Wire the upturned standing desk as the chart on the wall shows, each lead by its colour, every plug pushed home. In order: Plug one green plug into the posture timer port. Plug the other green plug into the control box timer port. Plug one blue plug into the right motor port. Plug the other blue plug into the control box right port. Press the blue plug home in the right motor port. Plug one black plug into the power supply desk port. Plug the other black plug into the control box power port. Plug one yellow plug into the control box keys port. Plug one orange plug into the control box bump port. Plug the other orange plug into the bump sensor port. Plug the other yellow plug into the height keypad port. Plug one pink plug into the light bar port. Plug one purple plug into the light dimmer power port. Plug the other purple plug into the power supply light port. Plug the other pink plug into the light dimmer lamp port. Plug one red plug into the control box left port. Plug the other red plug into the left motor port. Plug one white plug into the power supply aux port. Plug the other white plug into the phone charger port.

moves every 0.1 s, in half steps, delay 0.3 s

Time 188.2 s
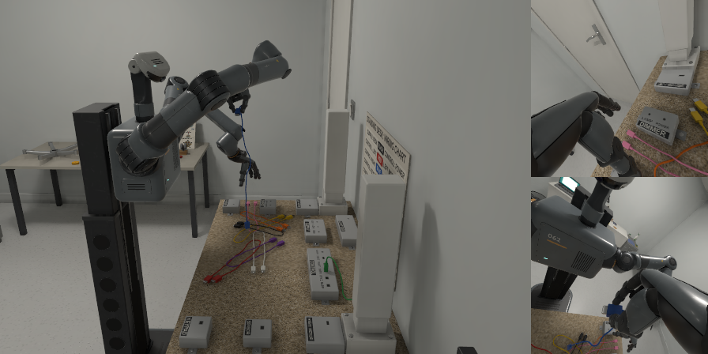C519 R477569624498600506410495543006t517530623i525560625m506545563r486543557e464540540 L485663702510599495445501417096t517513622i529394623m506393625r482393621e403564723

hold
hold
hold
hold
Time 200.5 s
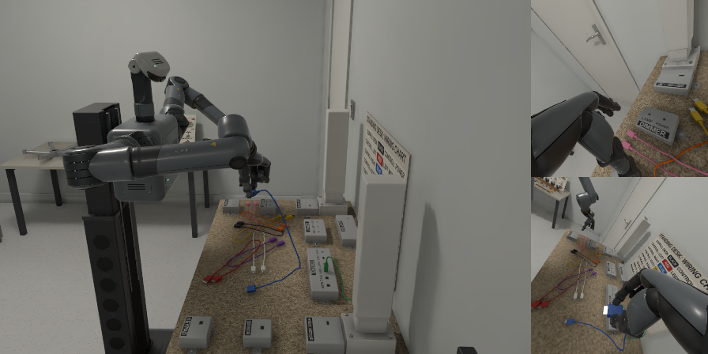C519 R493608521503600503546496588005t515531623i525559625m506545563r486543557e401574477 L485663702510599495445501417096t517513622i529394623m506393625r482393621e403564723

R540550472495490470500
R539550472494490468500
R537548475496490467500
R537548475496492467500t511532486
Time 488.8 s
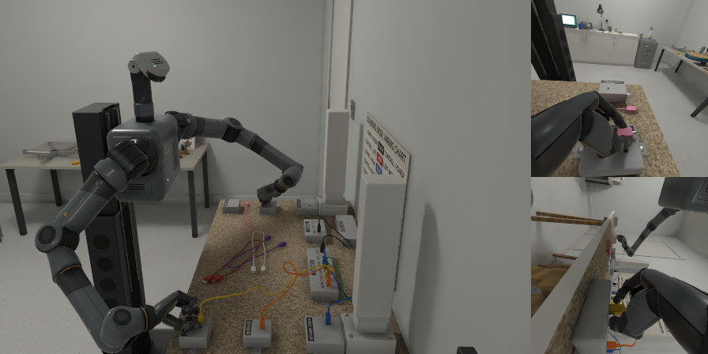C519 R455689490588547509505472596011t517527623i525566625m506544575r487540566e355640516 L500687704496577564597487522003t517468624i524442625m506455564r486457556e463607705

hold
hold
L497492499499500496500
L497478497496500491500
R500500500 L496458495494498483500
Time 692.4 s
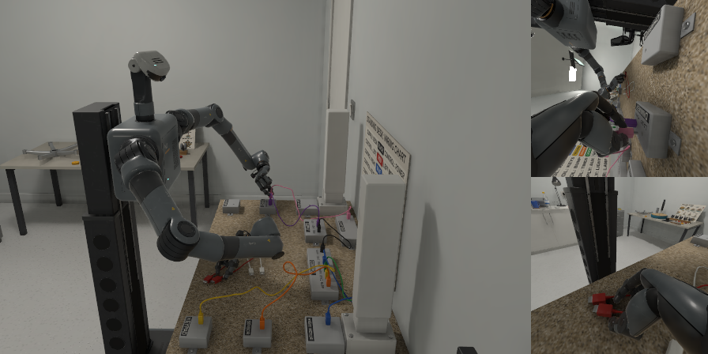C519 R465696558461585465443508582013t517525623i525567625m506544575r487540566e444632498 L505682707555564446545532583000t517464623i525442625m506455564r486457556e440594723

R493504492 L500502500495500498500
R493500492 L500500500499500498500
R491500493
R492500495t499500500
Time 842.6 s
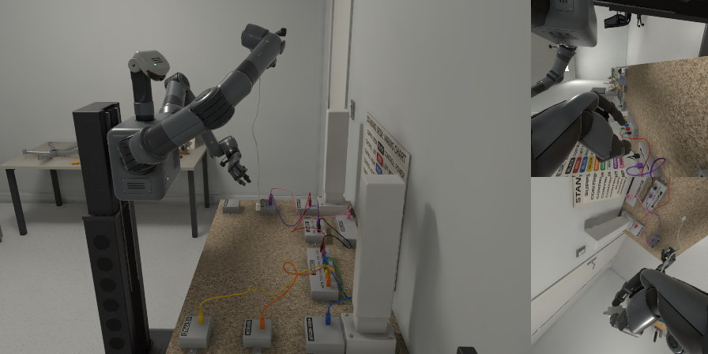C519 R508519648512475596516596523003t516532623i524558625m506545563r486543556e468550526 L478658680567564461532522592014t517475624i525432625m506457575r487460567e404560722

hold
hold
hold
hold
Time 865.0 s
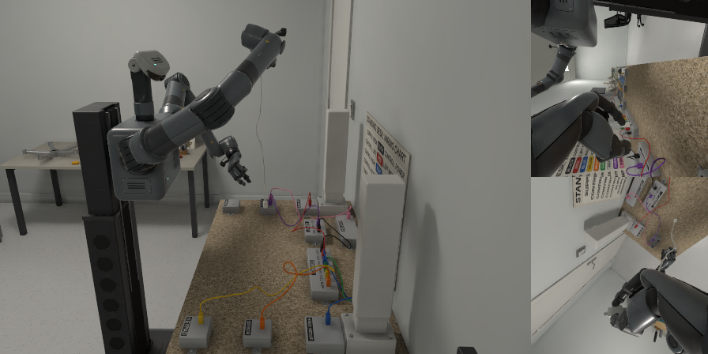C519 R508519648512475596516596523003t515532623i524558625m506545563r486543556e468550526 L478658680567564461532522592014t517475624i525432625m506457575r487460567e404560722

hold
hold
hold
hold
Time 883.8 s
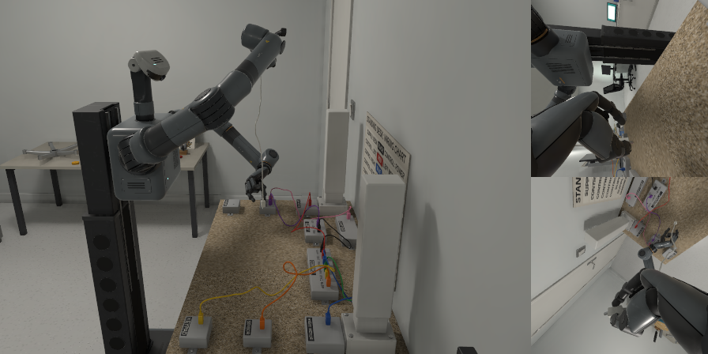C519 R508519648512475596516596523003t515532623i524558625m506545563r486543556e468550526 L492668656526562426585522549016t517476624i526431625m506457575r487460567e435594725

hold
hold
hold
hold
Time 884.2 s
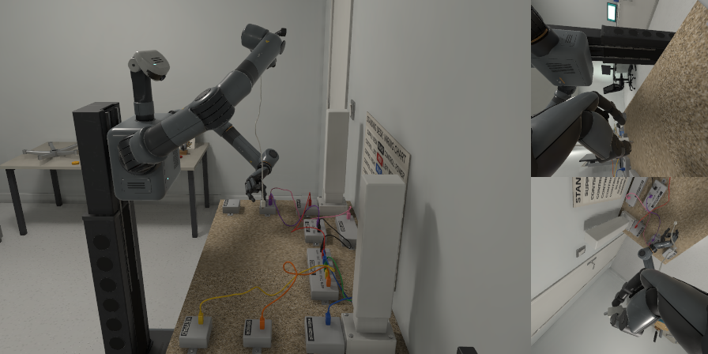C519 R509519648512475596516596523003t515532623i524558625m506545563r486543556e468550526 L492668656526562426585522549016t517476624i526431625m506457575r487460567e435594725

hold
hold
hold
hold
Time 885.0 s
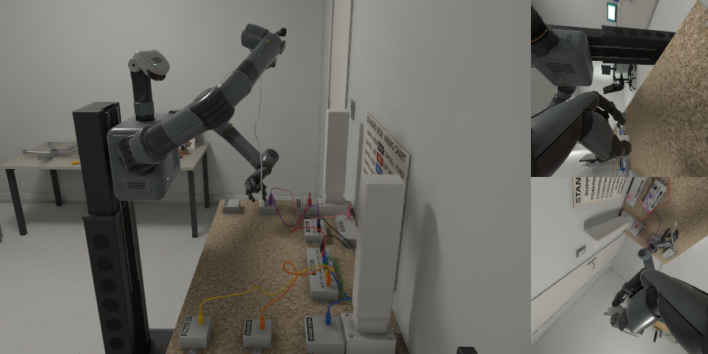C519 R509519648512475596516596523003t515532623i524558625m506545563r486543556e468550526 L492668656526562426585522549016t517476624i526431625m506457575r487460567e435594725

hold
hold
hold
hold
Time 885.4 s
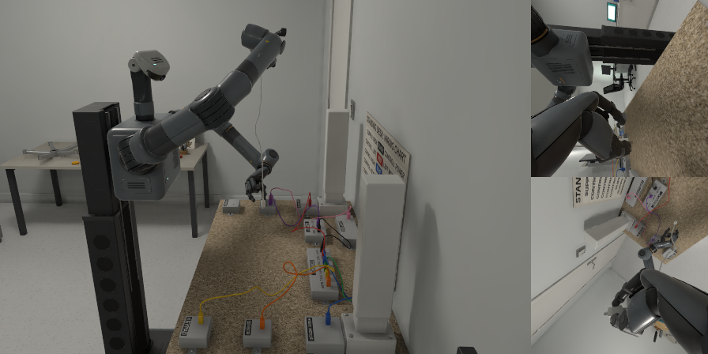C519 R509519648512475596516596523003t515532623i524558625m506545563r486543556e468550526 L492668656526562426585522549016t517476624i526431625m506457575r487460567e435594725

hold
hold
hold
hold
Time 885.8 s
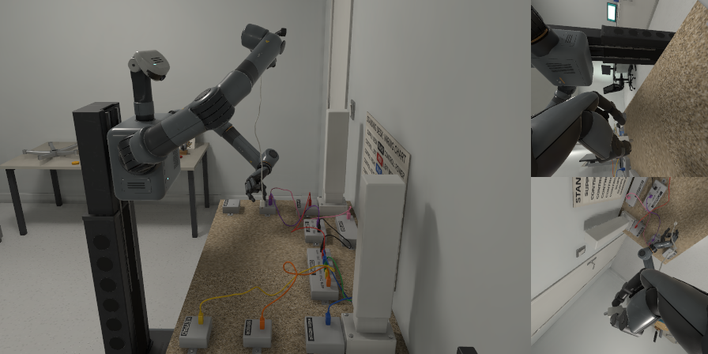C519 R509519648512475596516596523003t515532623i524558625m506545563r486543556e468550526 L492668656526562426585522549016t517476624i526431625m506457575r487460567e435594725

hold
hold
hold
hold
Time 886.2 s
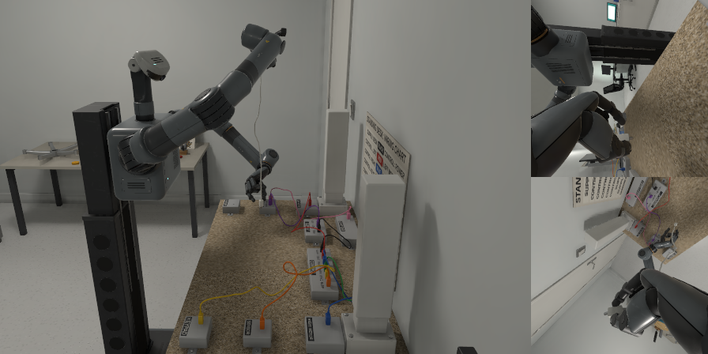C519 R509519648512475596516596523003t515532623i524558625m506545563r486543556e468550526 L492668656526562426585522549016t517476624i526431625m506457575r487460567e435594725

hold
hold
hold
hold
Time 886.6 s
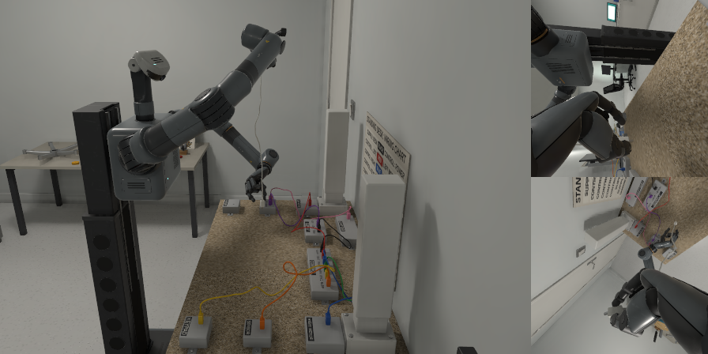C519 R509519648512475596516596523003t515532623i524558625m506545563r486543556e468550526 L492668656526562426585522549016t517476624i526431625m506457575r487460567e435594725

hold
hold
hold
hold
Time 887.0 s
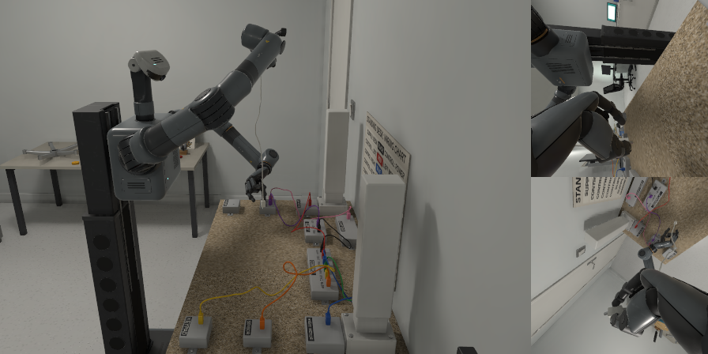C519 R509519648512475596516596523003t515532623i524558625m506545563r486543556e468550526 L492668656526562426585522549016t517476624i526431625m506457575r487460567e435594725

hold
hold
hold
hold
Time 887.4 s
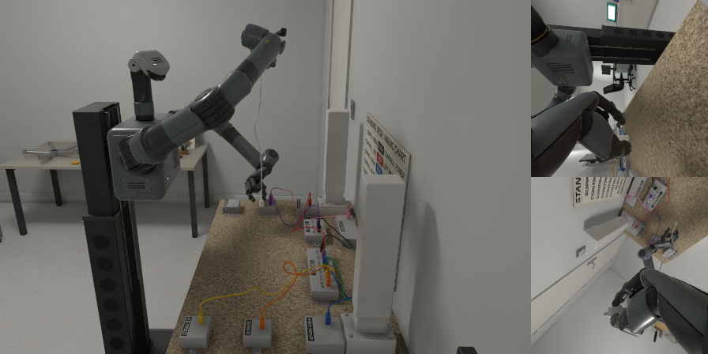C519 R509519648512475596516596523003t515532623i524558625m506545563r486543556e468550526 L492668656526562426585522549016t517476624i526431625m506457575r487460567e435594725

hold
hold
hold
hold
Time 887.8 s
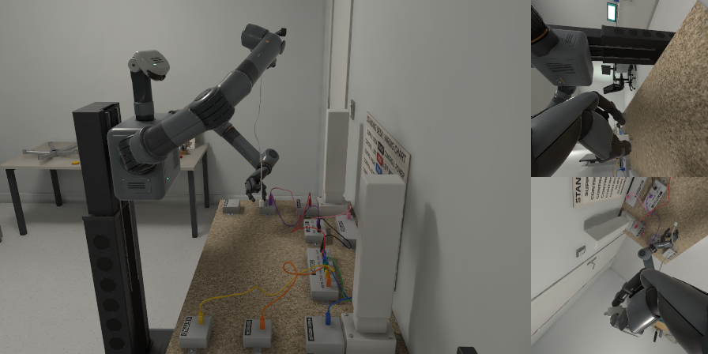C519 R509519648512475596516596523003t515532623i524558625m506545563r486543556e468550526 L492668656526562426585522549016t517476624i526431625m506457575r487460567e435594725

hold
hold
hold
hold
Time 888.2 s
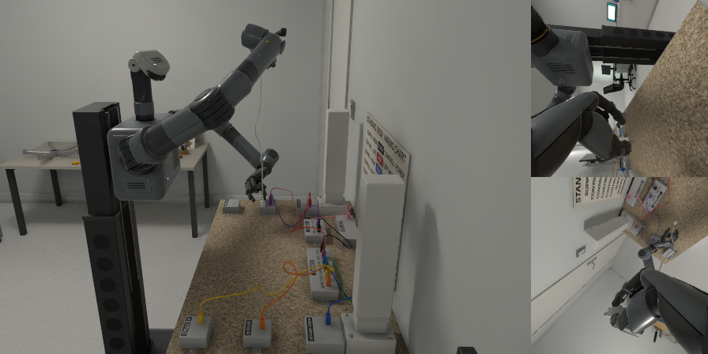C519 R509519648512475596516596523003t515532623i524558625m506545563r486543556e468550526 L492668656526562426585522549016t517476624i526431625m506457575r487460567e435594725

hold
hold
hold
hold
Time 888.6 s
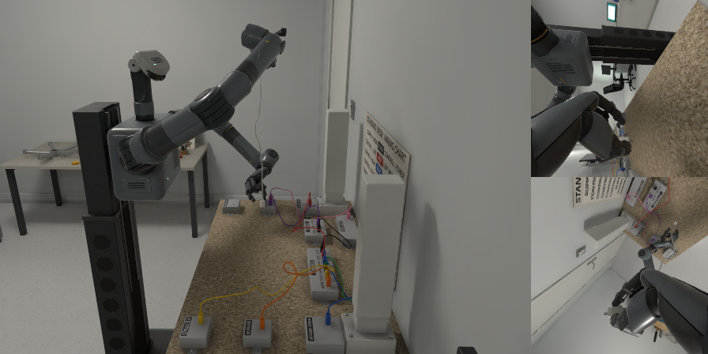C519 R509519648512475596516596523003t515532623i524558625m506545563r486543556e468550526 L492668656526562426585522548016t517476624i526431625m506457575r487460567e435594725

hold
hold
hold
hold
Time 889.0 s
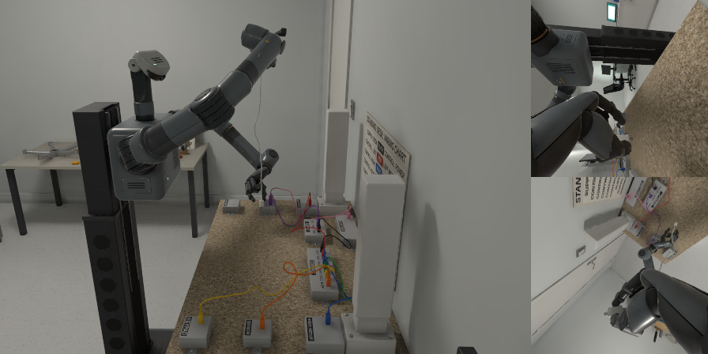C519 R509519648512475596516596523003t515532623i524558625m506545563r486543556e468550526 L492668656526562426585522548016t517476624i526431625m506457575r487460567e435594725

hold
hold
hold
hold
hold
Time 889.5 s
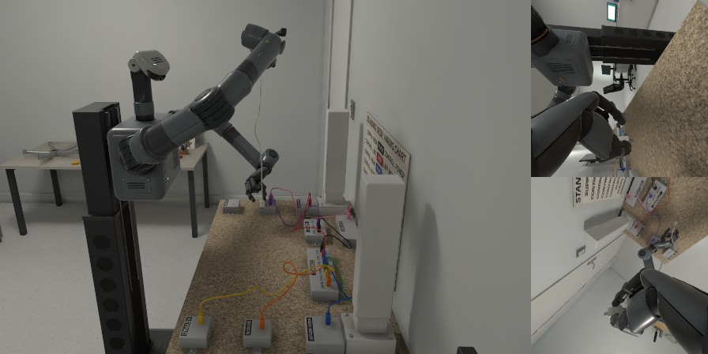C519 R509519648512475596516596523003t515532623i524558625m506545563r486543556e468550526 L492668656526562426585522549016t517476624i526431625m506457575r487460567e435594725

hold
hold
hold
hold
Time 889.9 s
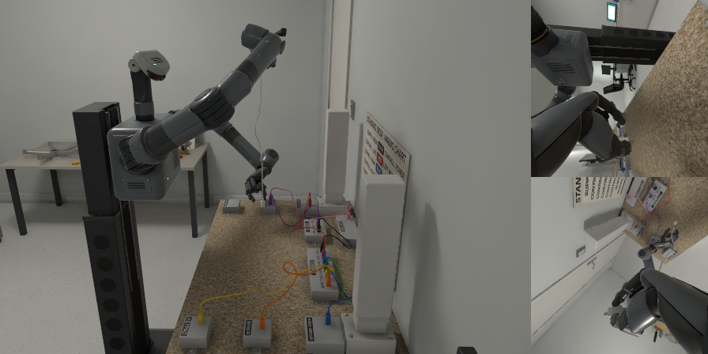C519 R509519648512475596516596523003t515532623i524558625m506545563r486543556e468550526 L492668656526562426585522549016t517476624i526431625m506457575r487460567e435594725

hold
hold
hold
hold
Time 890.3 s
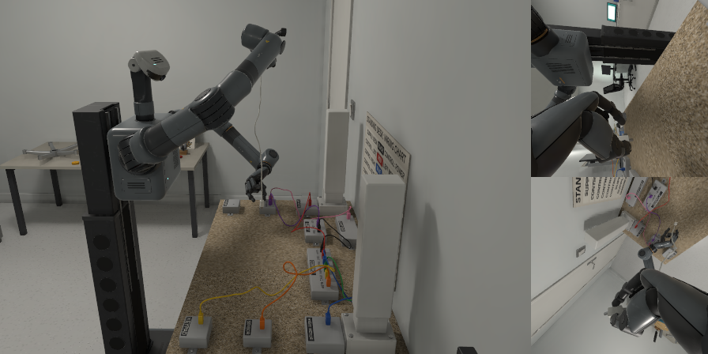C519 R509519648512475596516596523003t515532623i524558625m506545563r486543556e468550526 L492668656526562426585522549016t517476624i526431625m506457575r487460567e435594725

hold
hold
hold
hold
hold
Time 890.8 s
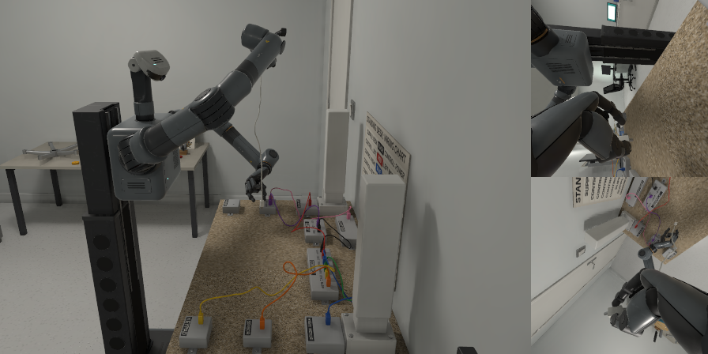C519 R509519648512475596516596523003t515532623i524558625m506545563r486543556e468550526 L492668656526562426585522549016t517476624i526431625m506457575r487460567e435594725

hold
hold
hold
hold
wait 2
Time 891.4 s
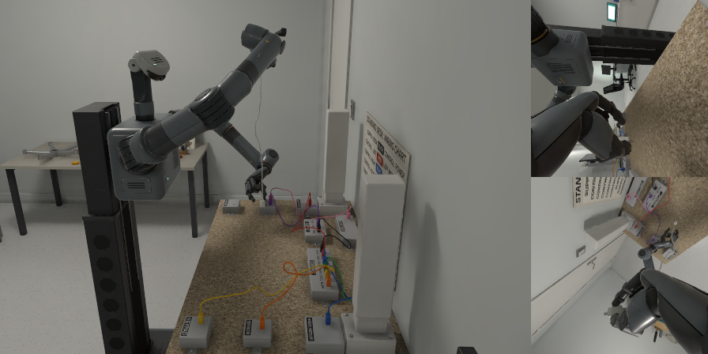C519 R509519648512475596516596523003t515532623i524558625m506545563r486543556e468550526 L492668656526562426585522549016t517476624i526431625m506457575r487460567e435594725

hold
hold
hold
hold
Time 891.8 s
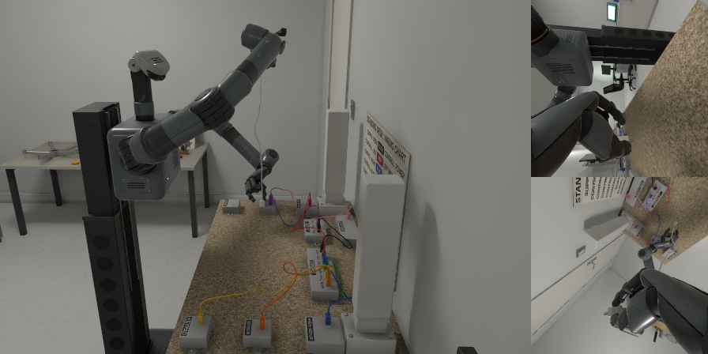C519 R509519648512475596516596523003t515532623i524558625m506545563r486543556e468550526 L492668656526562426585522549016t517476624i526431625m506457575r487460567e435594725

hold
hold
hold
hold
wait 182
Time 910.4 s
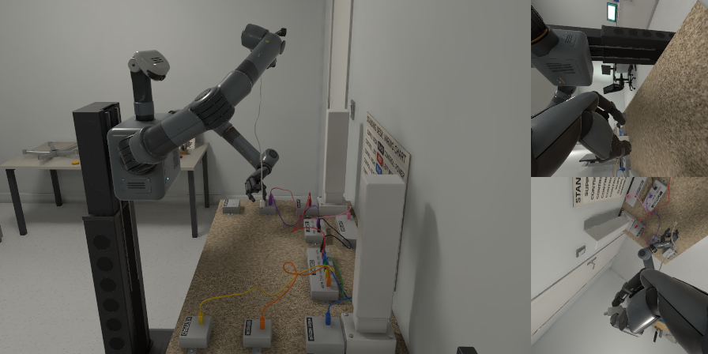C519 R509519648512475596516596523003t515532623i524558625m506545563r486543556e468550526 L492668656526562426585522549016t517476624i526431625m506457575r487460567e435594725

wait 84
L502500493500502500500
L504500488
L506500483500502500500
L508500482500502500500
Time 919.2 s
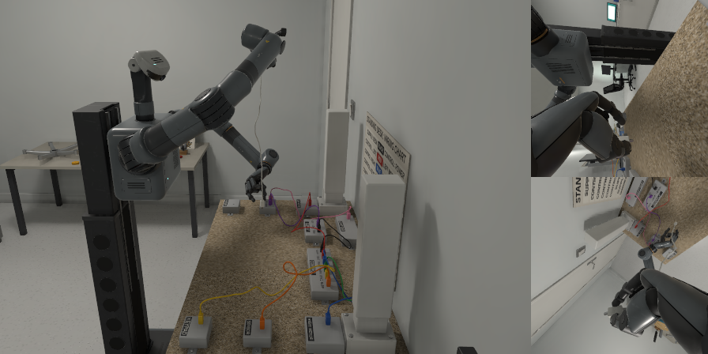C519 R508519648512475596516596523003t515532623i524558625m506545563r486543556e468550526 L493668656526562426585522548016t517476624i526431625m506457575r487460567e435594725

L507500480500502500500
L507500480500502500500
L508500482500502500500
L507500484500502500500
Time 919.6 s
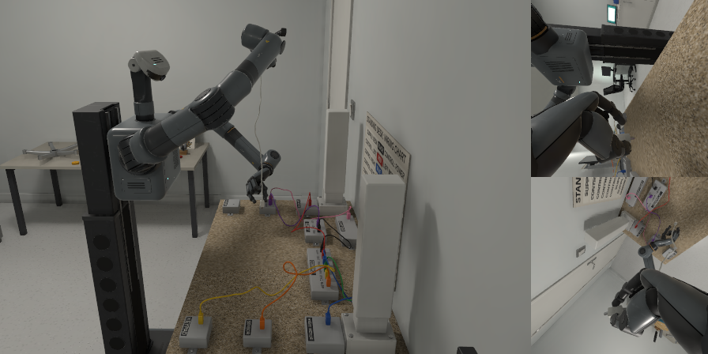C519 R509519648512475596516596523003t515532623i524558625m506545563r486543556e468550526 L494668653525562426585522547016t517476624i526431625m506457575r487460567e437596724

L504500488
L503500490
L502498493
hold
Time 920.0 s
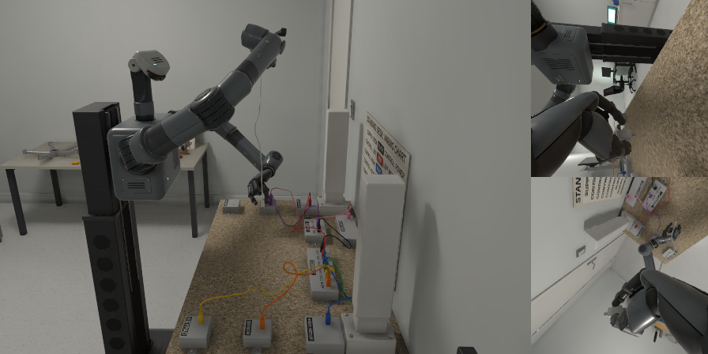C519 R509519648512475596516596523003t515532623i524558625m506545563r486543556e468550526 L495668649523562425586523546016t517476624i526431625m506457575r487460567e440598723

hold
hold
L500500500500502500500
hold
hold
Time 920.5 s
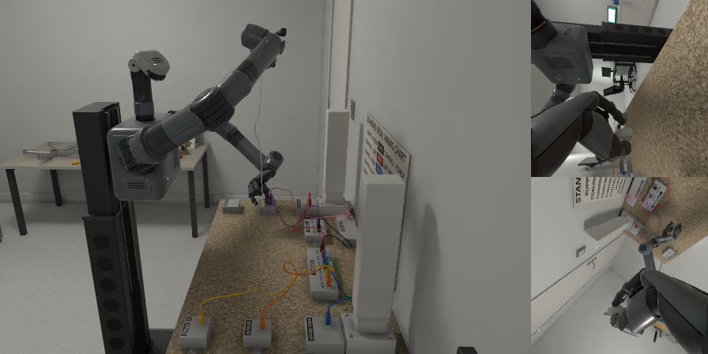C519 R509519648512475596516596523003t515532623i524558625m506545563r486543556e468550526 L496668648523562425586523546016t517476624i526431625m506457575r487460567e440598723

hold
hold
hold
hold
hold
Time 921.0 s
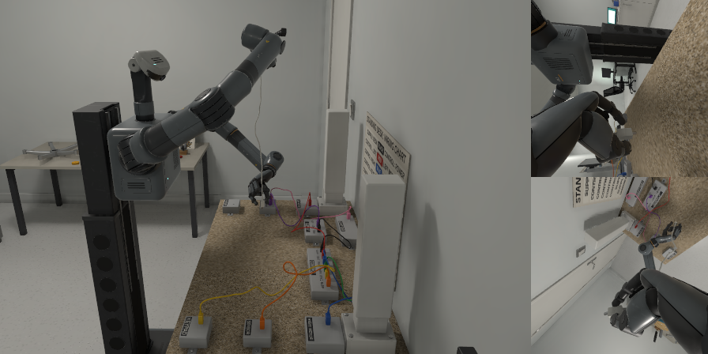C519 R509519648512475596516596523003t515532623i524558625m506545563r486543556e468550526 L496668648523562425587523545016t517476624i526431625m506457575r487460567e441598722

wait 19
L501500497504500500500t500495500i500504500
L503498497507500502500t500493500i499505500
Li499506500
Lt500494500i499506500
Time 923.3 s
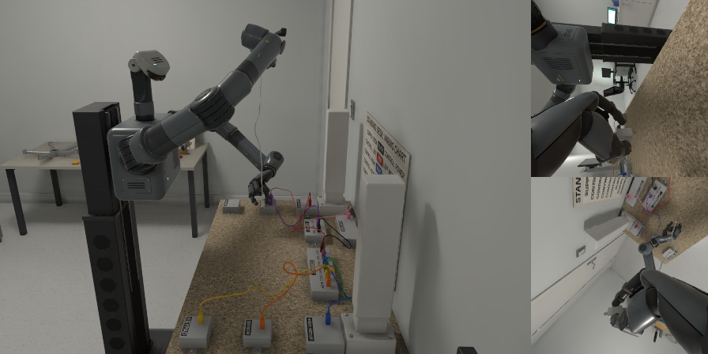C519 R509519648512475596516596523003t515532623i524558625m506545563r486543556e468550526 L496668648523562425587523545016t517476624i526431625m506457575r487460567e441598722

Lt500495500i499506500
Lt500495500i499506500
Lt501496499i500504499
Lt501489496i499511495m500500498r500500498
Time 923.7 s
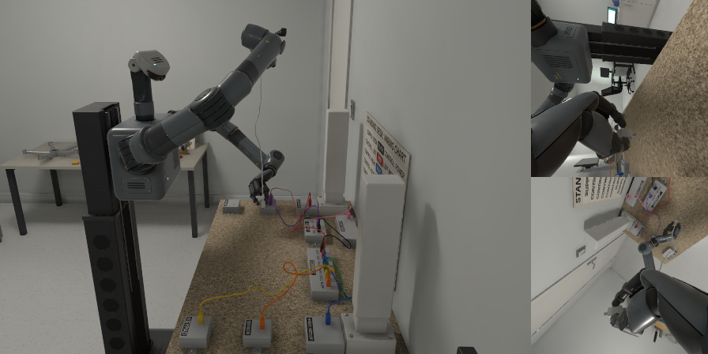C519 R509519648512475596516596523003t515532623i524558625m506545563r486543556e468550526 L496667647522565427586522546005t517469624i525438625m506457575r487460567e441598722

Lt502482493i498517492m500500497r500500497
Lt503480493i499519492m500500497r500500497
Lt502487495m500500497r500500497
Lm500500497r500500497
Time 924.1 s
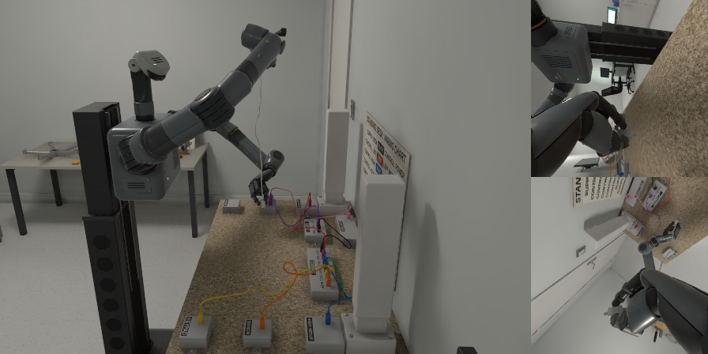C519 R509519648512475596516596523003t515532623i524558625m506545563r486543556e468550526 L496667647522565427586522546002t516467624i525440625m506457574r487460566e441598722

Lt500503502i500496503m500500504r500500504
Lt501502503i500497503
Lt501501502i500499502r500500504
Lt501498501i500503501
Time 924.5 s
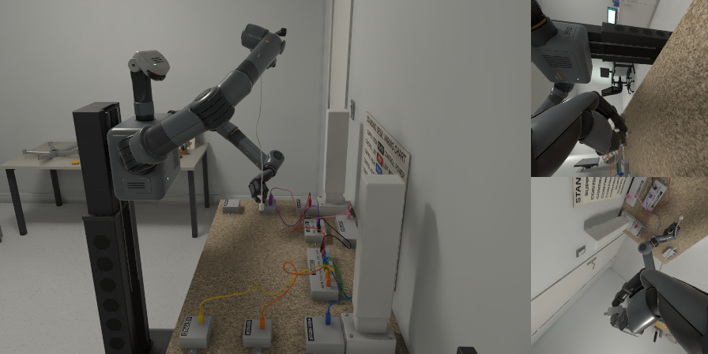C519 R509519648512475596516596523003t515532623i524558625m506545563r486543556e468550526 L496667647522565427586522546000t516458621i524449622m506456570r487460562e441598722

Lt501494498i500507498m500500499r500500499
Lt502485495i499515494m500500497r500500497
Lt502479491i498520490
Lt503480492m500500497r500500497
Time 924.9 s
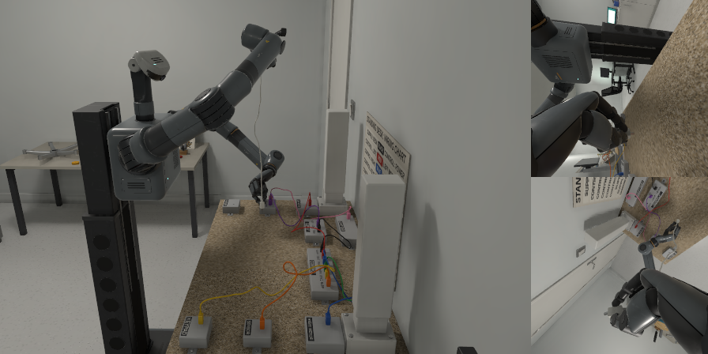C519 R509519648512475596516596523003t515532623i524558625m506545563r486543556e468550526 L496667647522565427586522546000t517460624i524446625m506457575r487460567e441598722

Lm500500497r500500497
Lt505483493m500500497r500500497
Lm500500497r500500497
Lm500500497r500500497
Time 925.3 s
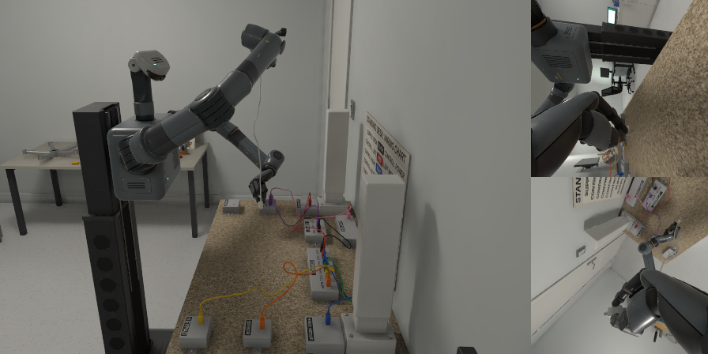C519 R509519648512475596516596523003t515532623i524558625m506545563r486543556e468550526 L496667647522565427586522546000t514456622i524450624m506456572r487460564e441598722

Lm500500497
Lm500500497r500499498
Lm500500497
Lm500499498r500499499
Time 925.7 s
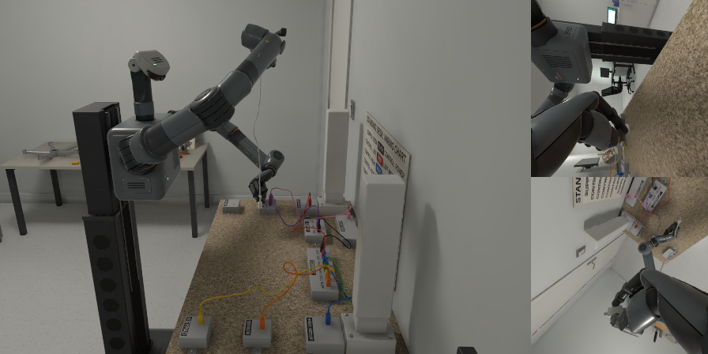C519 R509519648512475596516596523003t515532623i524558625m506545563r486543556e468550526 L496667647522565427586522546000t514456622i524450624m506456568r487460560e441598722

Lr500499499
Lm500499499r500499499
Lr500499499
Lr500499499
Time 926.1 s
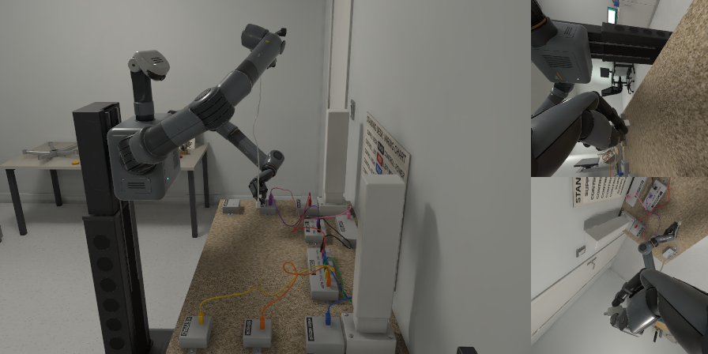C519 R509519648512475596516596523003t515532623i524558625m506545563r486543556e468550526 L496667647522565427586522546000t514456622i524450624m506456564r487459558e441598722

hold
hold
hold
hold
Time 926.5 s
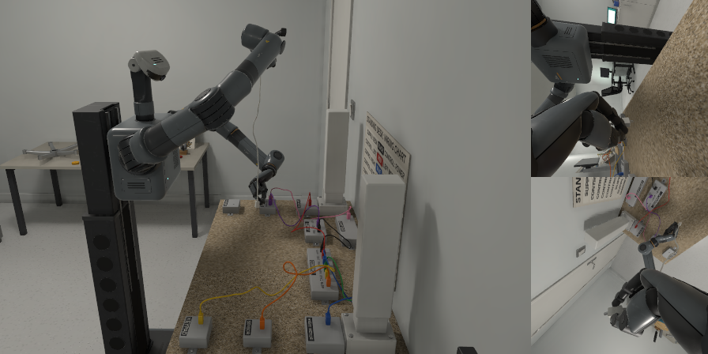C519 R509519648512475596516596523003t515532623i524558625m506545563r486543556e468550526 L496667647522565427586522546000t514456622i524450624m506455563r486458557e441598722

hold
hold
hold
hold
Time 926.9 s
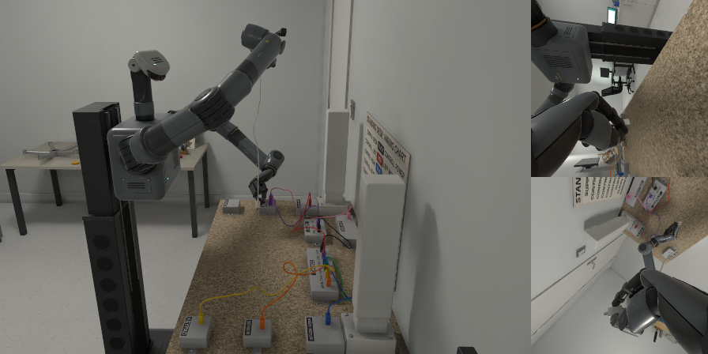C519 R509519648512475596516596523003t515532623i524558625m506545563r486543556e468550526 L496667647522565427586522546000t514456622i524450624m506455563r486457556e441598722

hold
hold
hold
hold
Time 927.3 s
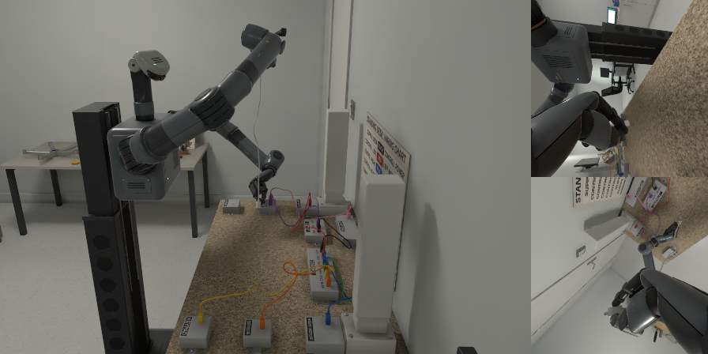C519 R509519648512475596516596523003t515532623i524558625m506545563r486543556e468550526 L496667647522565427586522546000t514456622i524450624m506455563r486457556e441598722

hold
hold
hold
hold
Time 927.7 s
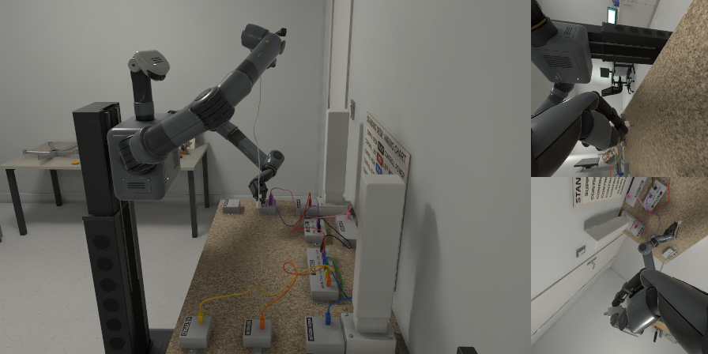C519 R509519648512475596516596523003t515532623i524558625m506545563r486543556e468550526 L496667647522565427586522546000t514456622i524450624m506455563r486457556e441598722

hold
hold
hold
hold
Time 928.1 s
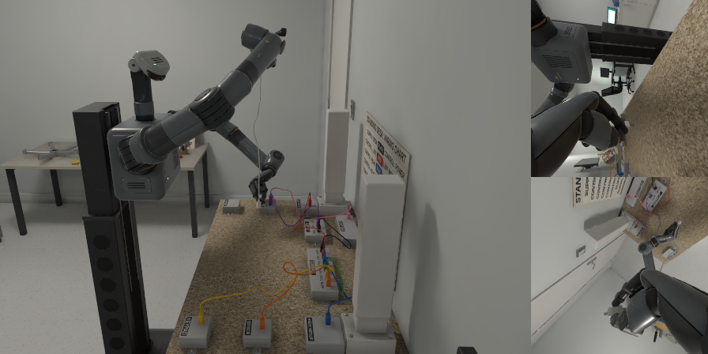C519 R509519648512475596516596523003t515532623i524558625m506545563r486543556e468550526 L496667647522565427586522546000t514456622i524450624m506455563r486457556e441598722

hold
hold
hold
hold
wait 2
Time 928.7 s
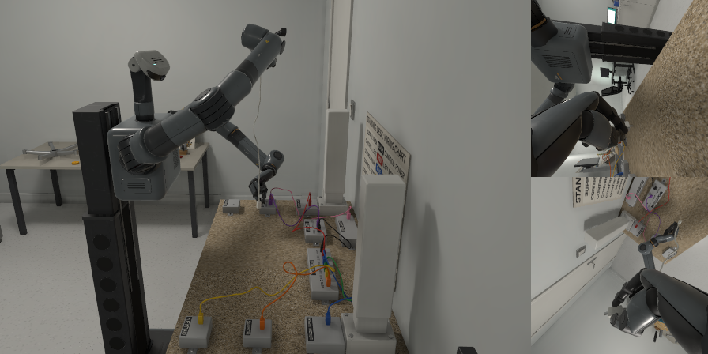C519 R509519648512475596516596523003t515532623i524558625m506545563r486543556e468550526 L496667647522565427586522546000t514456622i524450624m506455563r486457556e441598722

hold
hold
hold
hold
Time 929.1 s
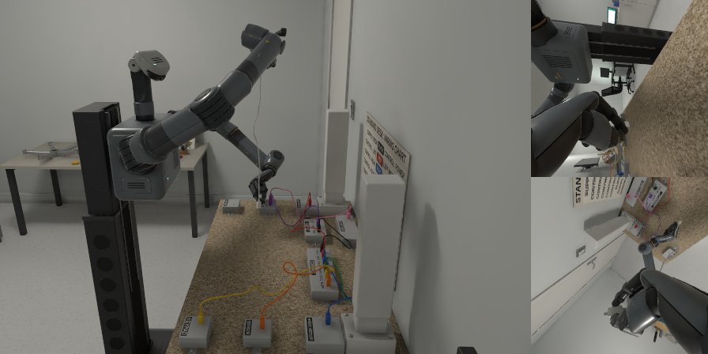C519 R509519648512475596516596523003t515532623i524558625m506545563r486543556e468550526 L496667647522565427586522546000t514456622i524450624m506455563r486457556e441598722

hold
hold
hold
hold
hold
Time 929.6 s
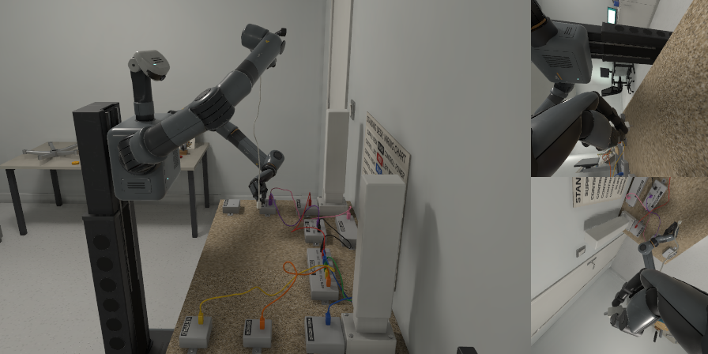C519 R509519648512475596516596523003t515532623i524558625m506545563r486543556e468550526 L496667647522565427586522546000t514456622i524450624m506455563r486457556e441598722

hold
hold
hold
hold
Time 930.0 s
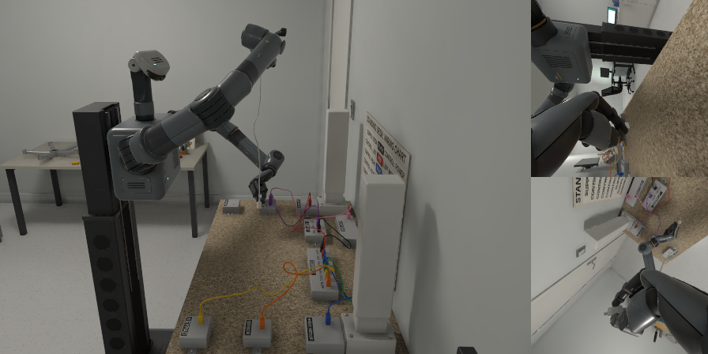C519 R509519648512475596516596523003t515532623i524558625m506545563r486543556e468550526 L496667647522565427586522546000t514456622i524450624m506455563r486457556e441598722

hold
hold
hold
hold
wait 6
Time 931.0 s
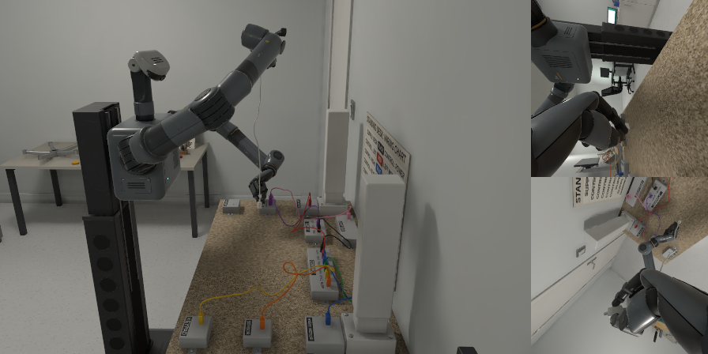C519 R509519648512475596516596523003t515532623i524558625m506545563r486543556e468550526 L496667647522565427586522546000t514456622i524450624m506455563r486457556e441598722

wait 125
L501500502
hold
L503500503
L505500507
L505500509
L505500509
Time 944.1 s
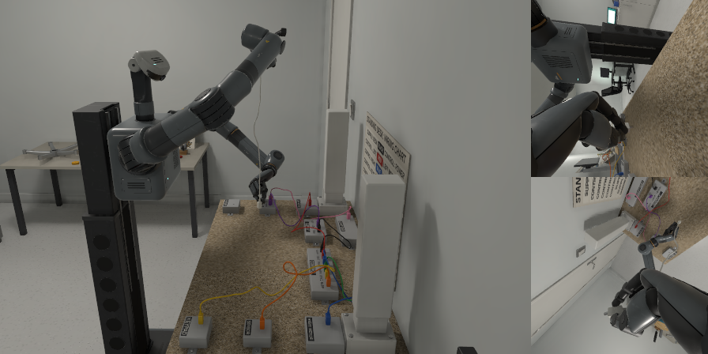C519 R509519648512475596516596523003t515532623i524558625m506545563r486543556e468550526 L496667648522565427586522545000t514456622i524450624m506455563r486457556e441598722

L505500507
L503500507
L503498507
L503498507
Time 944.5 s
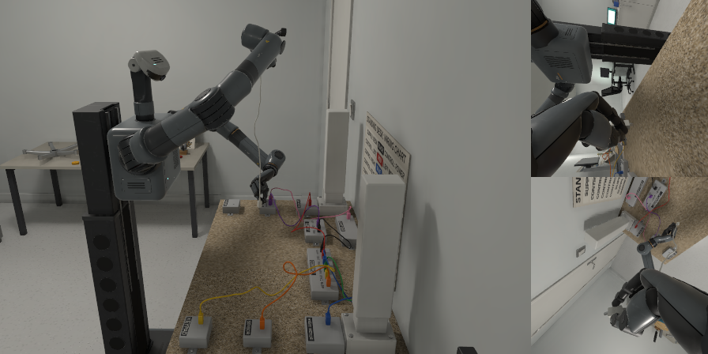C519 R509519648512475596516596523003t515532623i524558625m506545563r486543556e468550526 L498668649522565427586522545000t514456622i524450624m506455563r486457556e442598722

L502500506
L501500504
L501500502
hold
